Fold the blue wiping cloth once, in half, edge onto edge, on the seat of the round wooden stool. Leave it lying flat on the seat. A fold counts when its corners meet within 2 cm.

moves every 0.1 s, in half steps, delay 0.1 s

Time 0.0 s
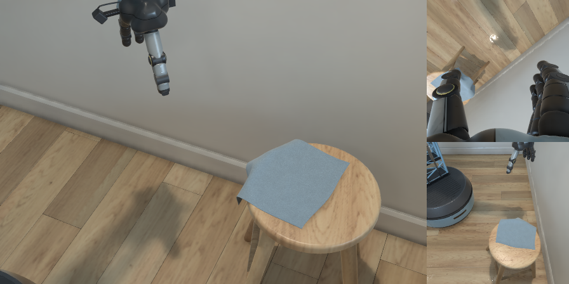C548 R467705500500600500464500593152t500408676i530590678m500590678r470590678e429553430

hold
R500502500
R500510500e500510500
R500522500e500524500
R500534500e499536498
R500542500e500542500
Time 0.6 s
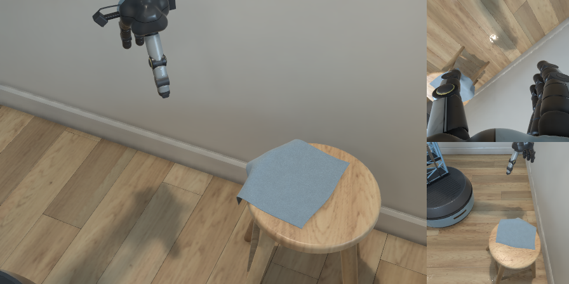C548 R467708500500600500464500593152t500408676i530590678m500590678r470590678e429555430

R500550500e502546504
R500552500e504548505
R500546500e501544502
R500542500e500542500
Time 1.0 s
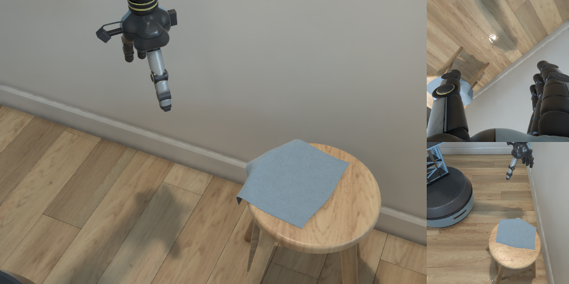C548 R467718500500600500464500593152t500408676i530590678m500590678r470590678e430565431

R500542500e500542500
R500540500e499542498
R500542500e500544500
R500542500e500542500
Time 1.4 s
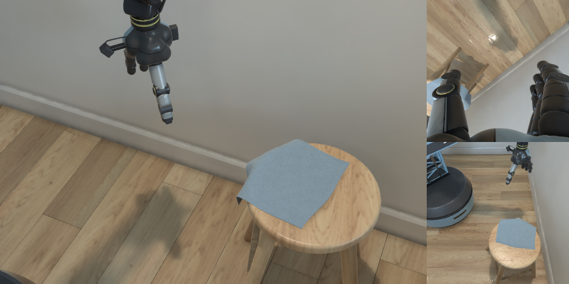C548 R467727500500600500464500593152t500408676i530590678m500590678r470590678e430574431

R500544500e500542500
R499542498e500542500
R499540498e499540498
R500538500e499540498
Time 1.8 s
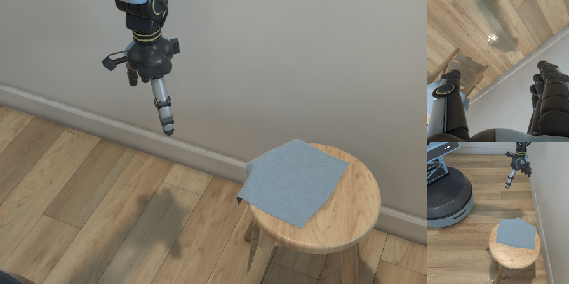C548 R467735500500600500464500593152t500408676i530590678m500590678r470590678e430583431

R500540500e500542500
R500542500e500542500
R500540500e500542500
R500542500e500542500
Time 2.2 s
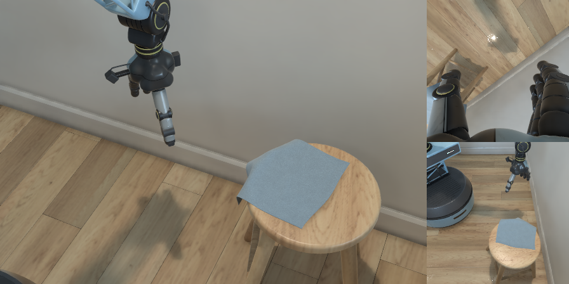C548 R467745500500600500464500593152t500408676i530590678m500590678r470590678e430592430

R500542500e500542500
R500536500e497538497
R500524500e495532493
R500512500
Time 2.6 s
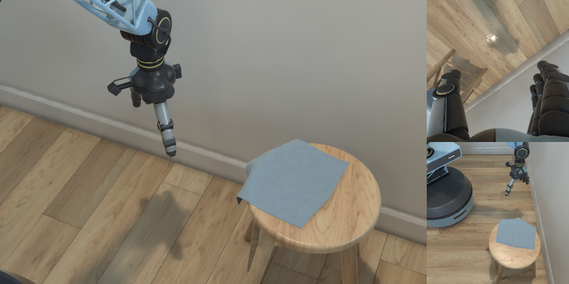C548 R467754500500600500464500593152t500408676i530590678m500590678r470590678e429600430

hold
hold
hold
hold
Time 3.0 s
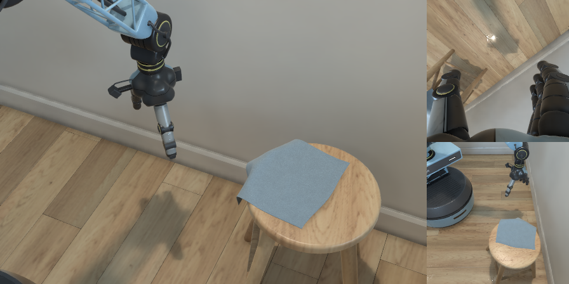C548 R467755500500600500464500593152t500408676i530590678m500590678r470590678e429603430

hold
Re507502495
Re520506485
Re530508478
Re531508475
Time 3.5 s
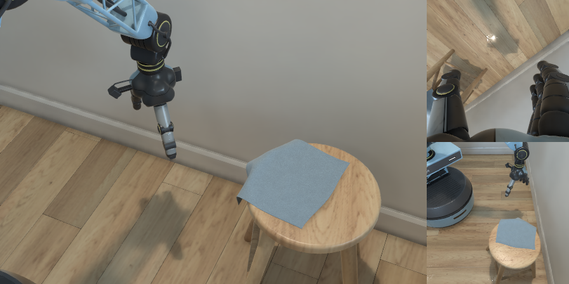C548 R467755500500600500464500593152t500408676i530590678m500590678r470590678e431603428

Re533510475
Re534512474
Re534512474
Re534514474
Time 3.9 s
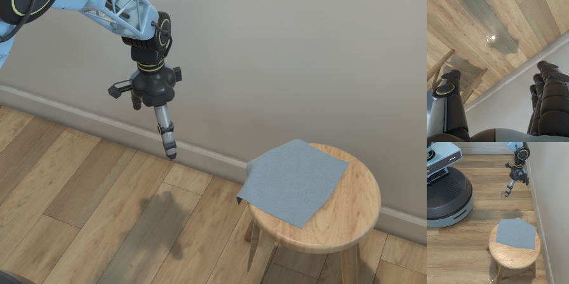C548 R467755500500600500464500593152t500408676i530590678m500590678r470590678e437605423

Re534516474
Re536516473
Re536518473
Re536520473
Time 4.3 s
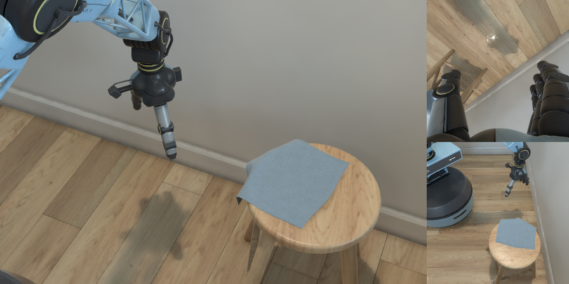C548 R467755500500600500464500593152t500408676i530590678m500590678r470590678e445608418

Re536522473
Re538524472
Re538526472
Re538528472
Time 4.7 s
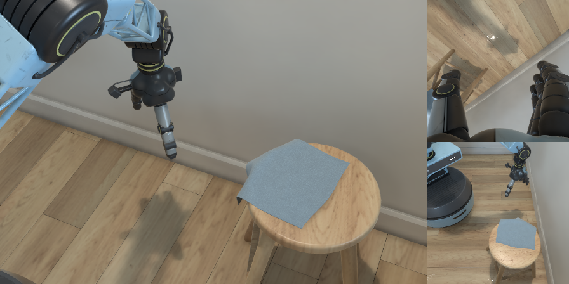C548 R467755500500600500464500593152t500408676i530590678m500590678r470590678e452612412

R502500499502502499500t500503500i500496500m500496500r500496500e525520478
R504502498503504497500t500507500i500493500m500493500r500493500e509504490
R504500498505506496500t500510500i500490500m500490500r500490500e495492498
R505500496506510493500t500511499i500490499m500490499r500490499e487484499
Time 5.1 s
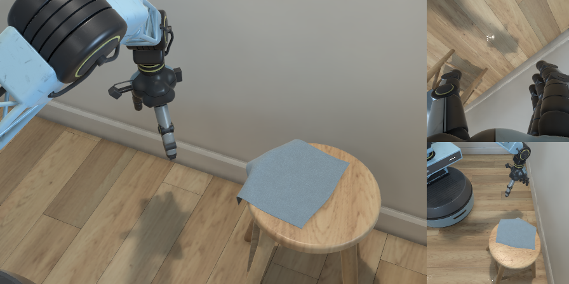C548 R468756500501600501466500594152t500411676i530586679m500586679r470586679e457616408

R507502495508514492500t500509499i500490499m500490499r500490499e481480502
R509502496507516490500t500508500i500490500m500490500r500490500e476476504
R511502495508516488500t500507500i500490500m500490500r500490500
R510502493511520486500t500507500i500489500m500489500r500489500
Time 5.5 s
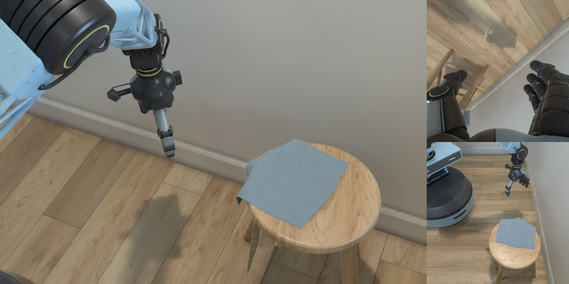C548 R469756499507600505475497597128t500422676i530573678m500573678r470573678e454612408

R513502494512522484500t500507500i500488500m500488500r500488500
R513502494512524482500t500507499i500488500m500488500r500488500
R513504494513524481500t500508499i500488500m500488500r500488500
R515502494514526483500t500508499i500488500m500488500r500488500e448472532
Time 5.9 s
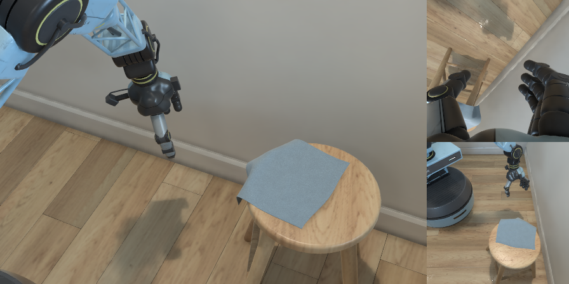C548 R472757498519598511490491599106t500430676i530560678m500560678r470560678e445605412

R515504494514526483500t500509500i500489500m500489500r500489500e452478534
R515504494513526481500t500510500i500495500m500495500r500495500e447482543
R513502494513524481500t500511500i500496500m500496500r500496500e443484549
R513504494512524482500t500511500
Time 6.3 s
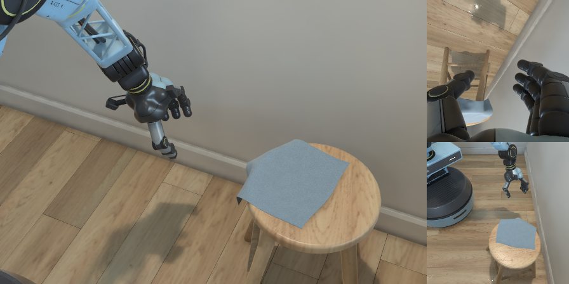C548 R476757497534593516507481598085t500439676i530547678m500547678r470547678e434600420

R513504494512526482500t500499500i500499500m500499500r500499500
R515504494512526482500t500505500i500495500m500495500r500495500
R515502495513526481500t500501500i500499500m500499500r500499500
R515504495513526481500t500505500
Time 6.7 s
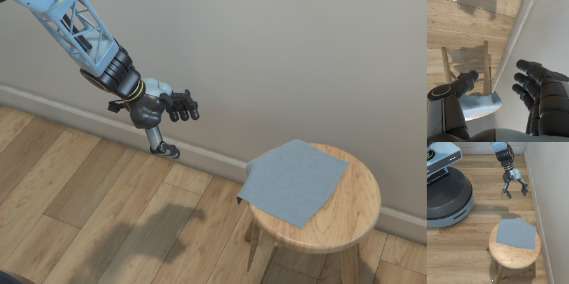C548 R479758496548586516522470593077t500446676i530546678m500546678r470546678e426599428

R514506496513526481500t500501500
R515504495513526481500t500509500i500496500m500496500r500496500
R514506496513526481500t500501500i500501500m500501500r500501500
R514504496513526481500t500502500i500501500m500501500r500501500
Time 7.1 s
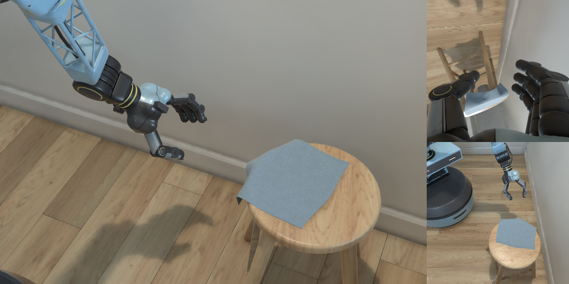C548 R483759495562578514534458584072t500450676i530544678m500544678r470544678e426603433

R514506496513526481500
R515504495513526481500
R515506495512526482500t500501500
R515504495512526482500e509534529
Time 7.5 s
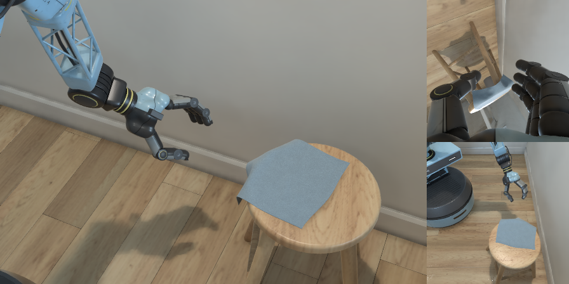C548 R486760494573568508543445571070t500452676i530545678m500545678r470545678e427608439

R515506495513526481500e516538526
R515506495513524481500e521540523
R516506497512526482500e522542525
R518506496512526484500
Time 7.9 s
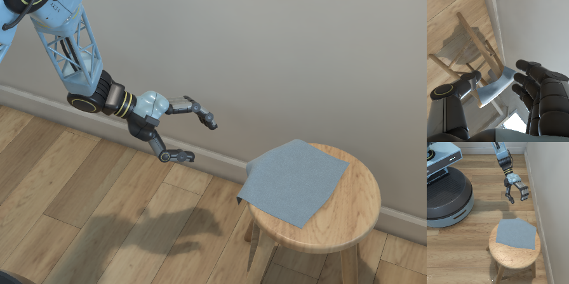C548 R490760493582557500547433557069t500452676i530545678m500545678r470545678e430616444

R516506497513526481500e514542527
R515504495513526481500e516544526
R516506497512526482500e520546522
R516504497512526482500e522546521
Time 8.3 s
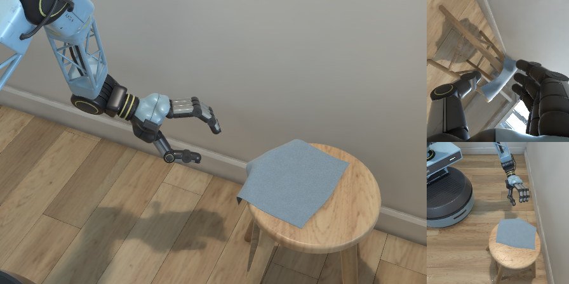C548 R493761492587548490548423542069t500452676i530545678m500545678r470545678e434624449

R516506497513526481500e514546522
R518504496513526481500
R516506497512524482500e512544521
R516504497512526482500e518546516
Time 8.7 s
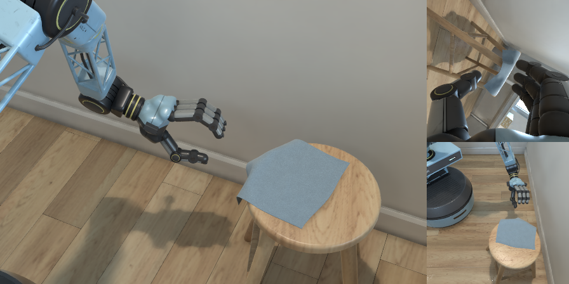C548 R497762491589537475543413523069t500452676i530545678m500545678r470545678e437634454

R518504496514526483500e514546516
R516506497514526483500e508544518
R516504497512524482500
R517504499511522484500e513542514
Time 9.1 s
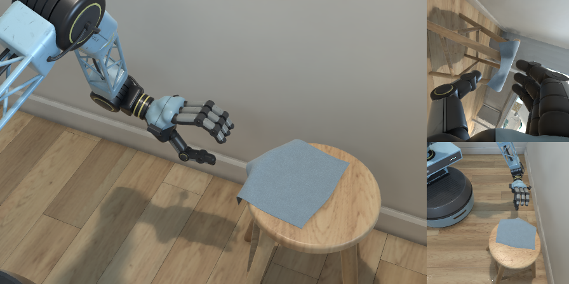C548 R500763490588530463536407509069t500452676i530545678m500545678r470545678e440643457

R514504498511520484500e518540505
R514504498510518487500e515536504
R513504499509516490500
R512500497507514490500
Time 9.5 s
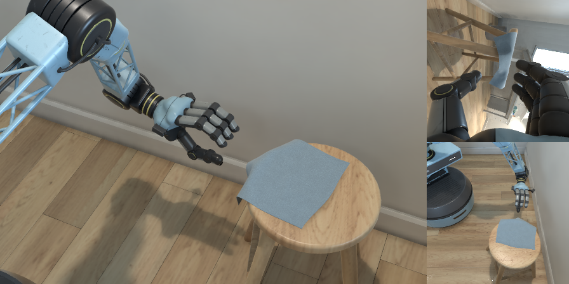C548 R504764489583524450524403495069t500452676i530545678m500545678r470545678e443651459

R508500499505510491500
R504502498504508494500
R504502500503506497500
hold
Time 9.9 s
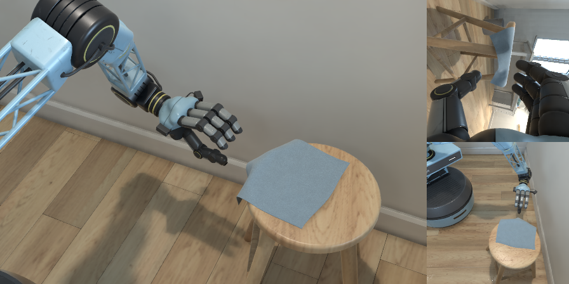C548 R505764489580521444518402489069t500452676i530545678m500545678r470545678e444655460

R500498500
hold
hold
R504498498
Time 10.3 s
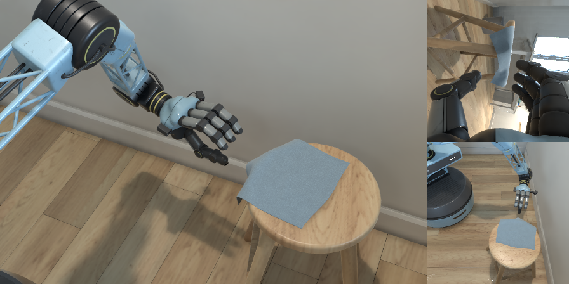C548 R506764489580521443517402488069t500452676i530545678m500545678r470545678e444655461

R508498494
R515498489
R518496486
R521494484
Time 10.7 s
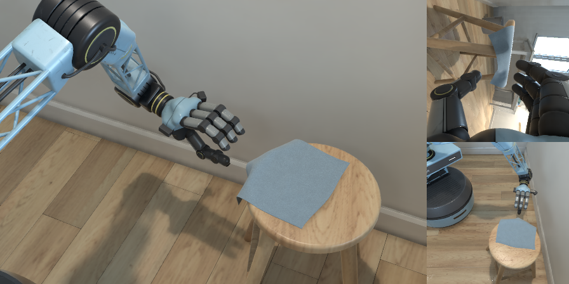C548 R507764487580521443517402488069t500452676i530545678m500545678r470545678e444655460

R523494483
R525496482
R522496481
R522496481e515496485
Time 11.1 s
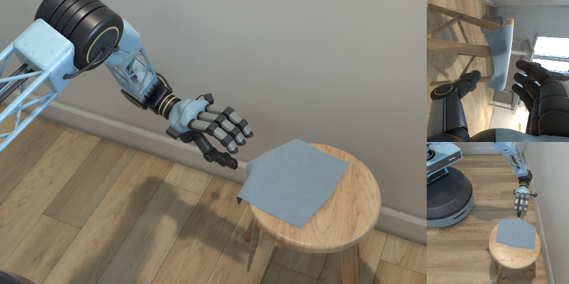C548 R512763484580521443517402488069t500452676i530545678m500545678r470545678e446653458

R523496483
R525496482
R523496483
R523496483
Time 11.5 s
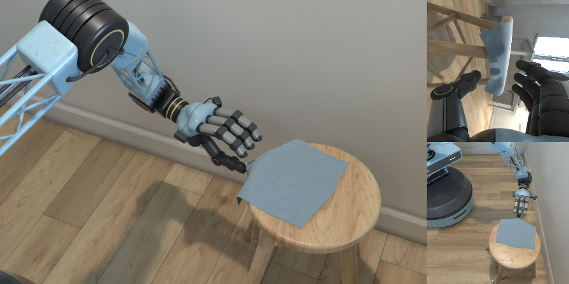C548 R517762480580521443517402488069t500452676i530545678m500545678r470545678e449652455

R520496485
R515496489
R510498493
hold
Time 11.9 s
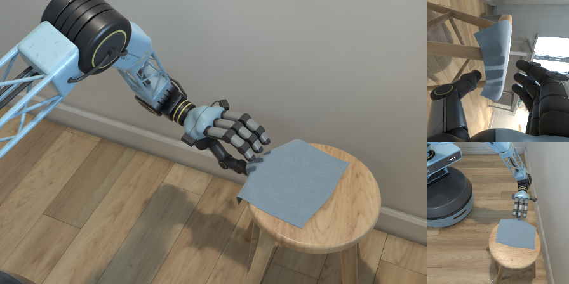C548 R521761477580521443517402488069t500452676i530545678m500545678r470545678e450651453

hold
hold
R500496500t500503500i500497500m500497500r500497500
R500494500t500505500i500495500m500495500r500495500
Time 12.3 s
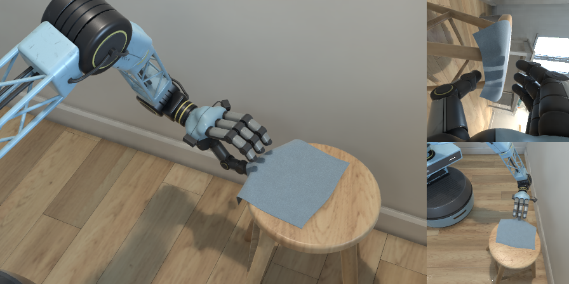C548 R522761477580521443517402488069t500452676i530545678m500545678r470545678e450651452

R498492501
R498494501t500505500i500495500m500495500r500495500
R498492501t500505500i500495500m500495500r500495500
R497494499t500505500i500495500m500495500r500495500
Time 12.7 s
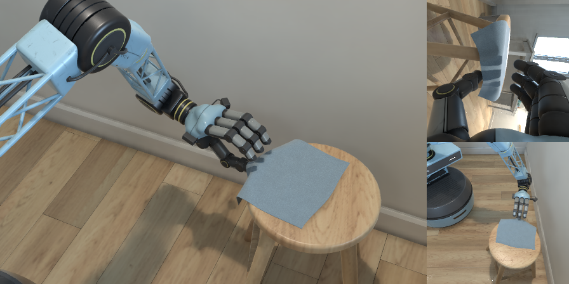C548 R522760477580521443517402488059t500457676i530540678m500540678r470540678e450650452

R498494501t500505500i500495500m500495500r500495500
R500494500t500505500i500495500m500495500r500495500
Rt500505500i500495500m500495500r500495500
R500496500t500505500i500495500m500495500r500495500
